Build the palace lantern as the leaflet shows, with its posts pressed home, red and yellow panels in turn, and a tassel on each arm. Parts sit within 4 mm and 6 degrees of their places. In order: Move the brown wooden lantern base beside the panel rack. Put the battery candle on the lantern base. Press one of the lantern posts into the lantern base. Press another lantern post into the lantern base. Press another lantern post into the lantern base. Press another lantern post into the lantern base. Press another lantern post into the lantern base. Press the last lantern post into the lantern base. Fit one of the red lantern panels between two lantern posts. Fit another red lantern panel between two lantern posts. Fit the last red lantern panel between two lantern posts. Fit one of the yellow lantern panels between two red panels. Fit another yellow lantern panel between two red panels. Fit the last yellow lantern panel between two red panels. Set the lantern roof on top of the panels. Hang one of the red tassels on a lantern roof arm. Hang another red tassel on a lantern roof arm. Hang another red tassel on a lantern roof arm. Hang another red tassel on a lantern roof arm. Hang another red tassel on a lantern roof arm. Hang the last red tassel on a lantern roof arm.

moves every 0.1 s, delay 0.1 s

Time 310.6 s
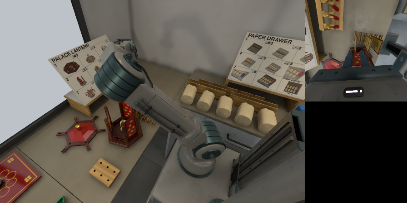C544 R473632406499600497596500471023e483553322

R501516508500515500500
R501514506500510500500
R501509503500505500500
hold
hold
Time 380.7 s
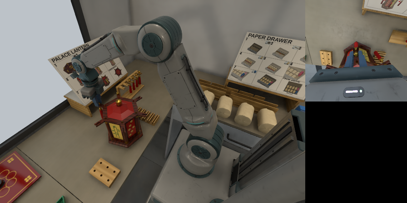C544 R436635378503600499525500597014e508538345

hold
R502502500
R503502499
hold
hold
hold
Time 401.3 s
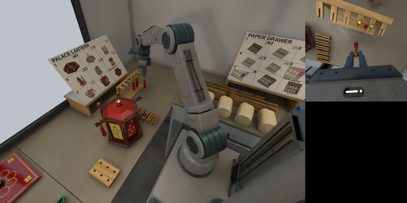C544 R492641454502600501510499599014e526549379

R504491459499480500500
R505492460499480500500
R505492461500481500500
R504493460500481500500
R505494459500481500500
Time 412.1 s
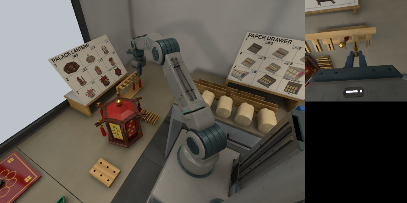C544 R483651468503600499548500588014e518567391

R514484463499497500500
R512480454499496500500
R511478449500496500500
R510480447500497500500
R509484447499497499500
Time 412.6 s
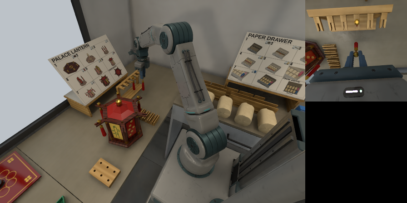C544 R490643449502600499543500590014e524547375

R511489450499497499500
R513491451499497500500
R516493452499497500500
R517494452499496500500
R517496452500496500500
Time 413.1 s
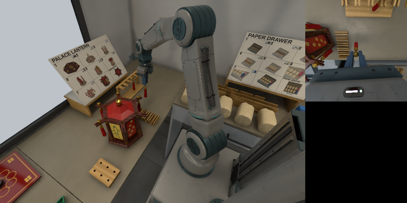C544 R496637423502600499538500592014e532533356

R517496451500496500500
R516496452500497500500
R514497453499497499500
R512498452499497499500
R510498450499496500500
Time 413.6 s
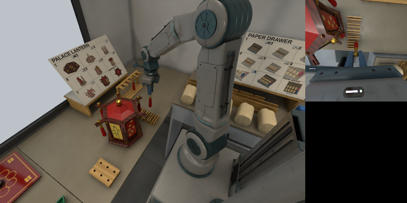C544 R503635398502600500533500595014e542525336

R508499446500496500500
R506500444500497500500
R503501447499497500500
R500501454499497500500
R494501466
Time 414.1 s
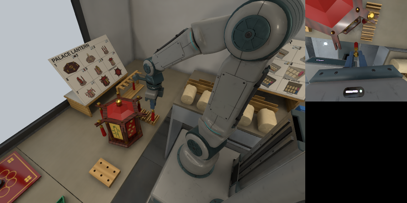C544 R507635372502600500527499596014e553523317

R490500478
R488500489
R490500495
hold
R498499500
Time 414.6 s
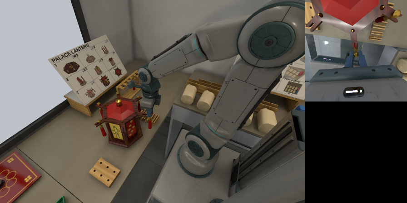C544 R502635361503600499525500597014e555523313

hold
hold
R500500500
R499500500
R496501501
R492501502
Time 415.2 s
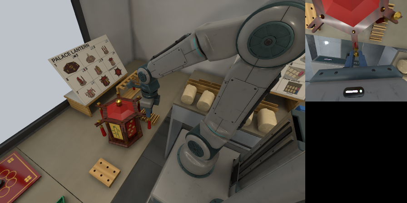C544 R502635361503600499525500597014e555523314

R490500503
R490499503500499500500
R491499502
R491500502
R491500502
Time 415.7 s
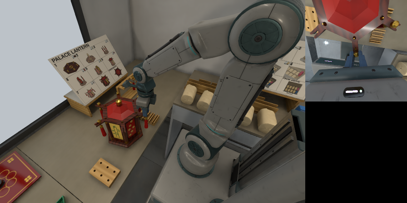C544 R497635362503600499524500597014e552523317

R492501502
R494501501
R497502501
R499502501
R500502500
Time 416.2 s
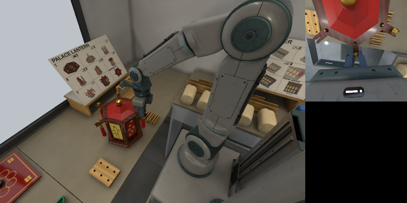C544 R494635363503600499524500597014e549523319

hold
hold
R500501500500500500515
R500500500500500500511
hold
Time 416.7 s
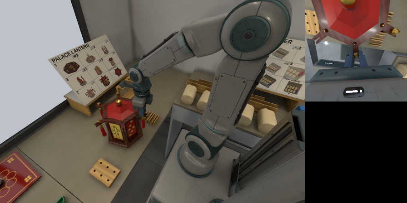C544 R494636363503600499524500597029e549523320

hold
R500497500
R500493501
R501488501
R501483500
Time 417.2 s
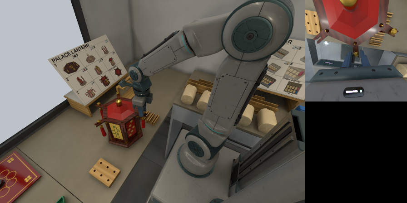C544 R494634363503600500524500597025e550523319

R500484500
R499491500
hold
hold
hold
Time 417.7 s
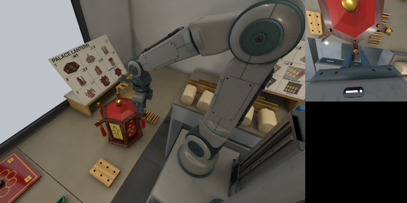C544 R494629363503600499524500597025e552523316

R499497511500501500500
R496494524500502500500
R493492538500503500500
R491493545500503500500
R489495550500503500500
R487499551500503500500
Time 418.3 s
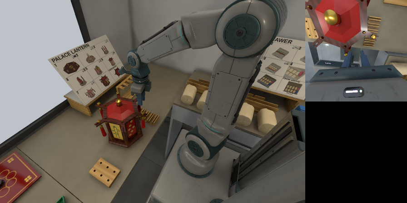C544 R492626376503600499528500596025e547523324

R487502551500504500500
R487504551500504500500
R487504552501504500500
R486504552501503500500e481515539
R485504551501503500500
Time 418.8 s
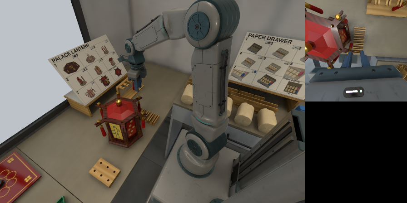C544 R486627402503600498534501594025e535528342

R486505551500504500500
R486507551500504501500
R486509551501504501500
R487509551501504500500
R487510551501504500500
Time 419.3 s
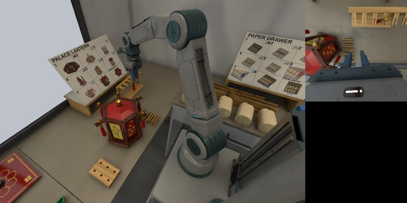C544 R479630428503600498540501592025e526538362

R488512551500503500500
R489514550500503500500
R488517548501504500500
R488520544501504501500
R491521533
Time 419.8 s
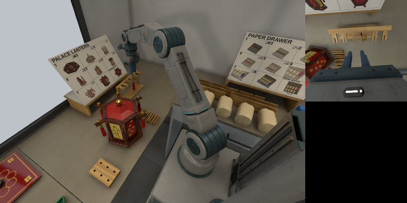C544 R473636454503600498545500589025e517557382

R494519521501502500500
R496511509501501500500
hold
hold
hold
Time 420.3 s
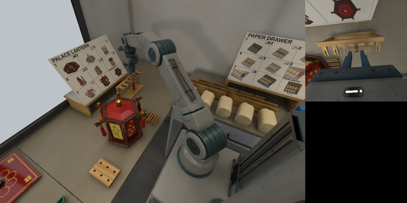C544 R470644464503600498548500588025e513568389

R500503500
R501507499
R501512499
R501514499
R500515500
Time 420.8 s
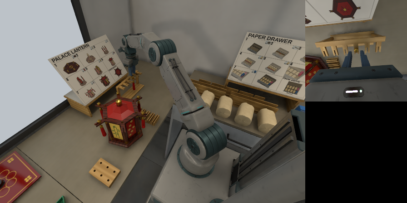C544 R470646464503600499548500588025e513568389

R500515500
R500512500
R500509500
hold
hold
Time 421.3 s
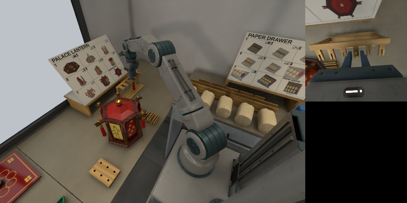C544 R470653464503600499548500588025e513570390

hold
R500500500500500500492
hold
hold
hold
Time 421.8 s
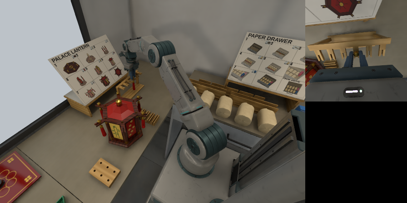C544 R470653464503600499548500588017e513570391

R500500500500500500483
hold
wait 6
R500497500
R501496500
R505496498
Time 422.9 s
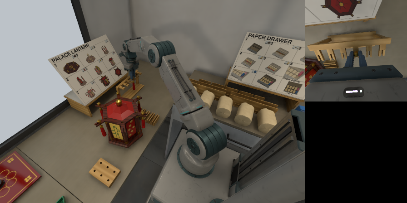C544 R470653464503600499548500588014e513570391

R509499496
R512499494
R513499493
R513498493
R511498493
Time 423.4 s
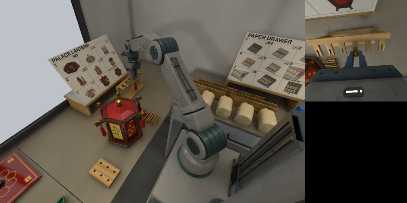C544 R475652462503600499548500588014e516566389

R513494489500501500500
R517490483500502500500
R519485474500503500500
R518482465499503500500
R516479457499504500500
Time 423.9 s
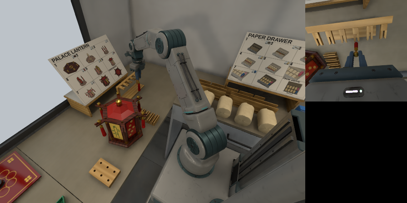C544 R482648454502600499550500587014e521555382

R517477452500504500500
R517479450500504499500
R517484451499505499500
R517489454499505499500
R519492455499506500500
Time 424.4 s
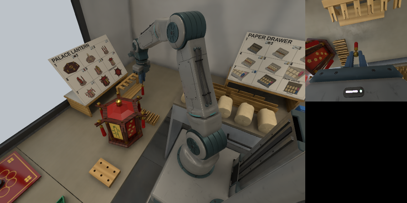C544 R490638430502600499556500583014e529538363

R521494455499507500500
R522495456500507500500
R522496456500507500500
R521497455499506500500
R519497454499506499500
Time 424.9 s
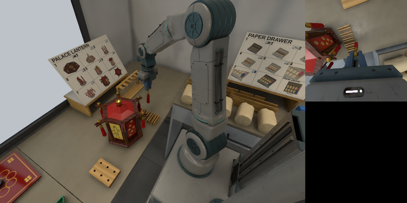C544 R501635407502600499565500576014e538528344

R516498455499507499500
R512499454500508500500
R509500453499509500500
R508500450499509500500
R506501449499509500500
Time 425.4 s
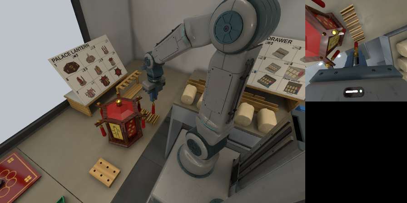C544 R508635384502600498575500566014e548524325

R501500449500509500500
R495499451500509499500
R487499454499509499500
R480499456499509500500
R475500458499509501500
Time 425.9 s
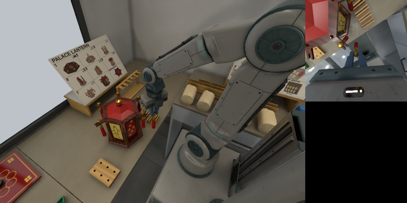C544 R506635358502600498585499553014e558524310

R472500459499509501500
R471500460499508500500
R468500462499509500500
R462499467499510500500
R457499474500511501500
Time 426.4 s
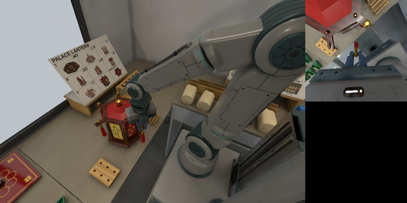C544 R493635337502600497592499539014e557524309

R460500488500509501500
R470500500499506501500
R482500506
R490500505
hold
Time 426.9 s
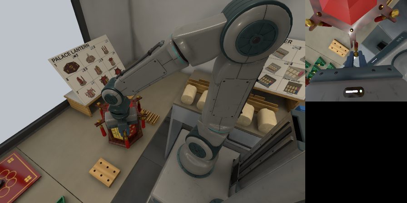C544 R476635332501600496596500527014e545524319

hold
hold
R499500503
R498500506
R497500509
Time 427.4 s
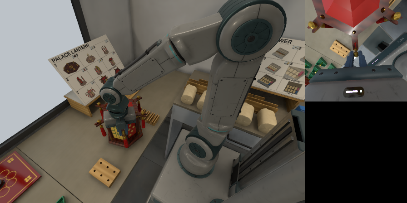C544 R475635333501600496596500527014e544524320

R497500510
R497500510501500500500
R497500510
R497500509
R497500509
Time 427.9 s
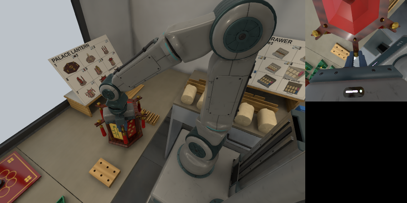C544 R473635338501600497596500527014e543524322

R498500507
R499501504
hold
R501502500
R501502500
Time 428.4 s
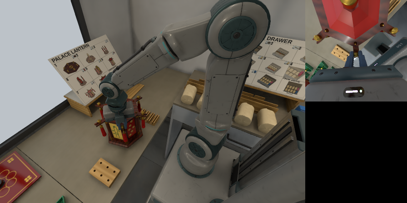C544 R473635340501600497596500527014e541524323

hold
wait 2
R500500500500500500515
R500500500500500500511
hold
hold
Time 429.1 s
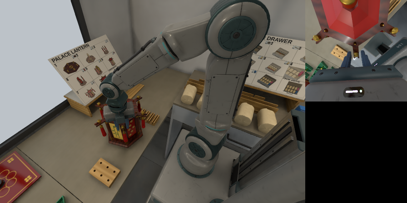C544 R473636340501600497596500527027e541524324

R500497500
R499493500
R499487500
R500481501
R501471499500500500524
